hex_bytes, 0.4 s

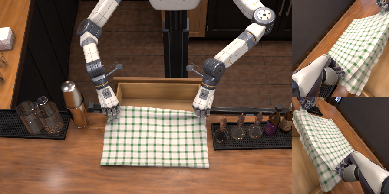R -235 1347 969, 1 100 -3, 45 -3 -89, 0, tips 14 44 123, 24 52 126, 4 49 124, -13 47 122, -28 49 109. L 140 1346 941, -1 100 -3, 47 3 88, 0, tips 15 -42 124, 20 -49 125, 4 -51 126, -13 -46 121, -27 -49 109. Base. Camera 2453, -5 79 61, 100 7 0

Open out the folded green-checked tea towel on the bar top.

90B6248DF85281A5E0FFF8008008008008008008008008008008008008008008008D59D38D37AC81481DFF0800800800800800800800800800800800800800800800800800800
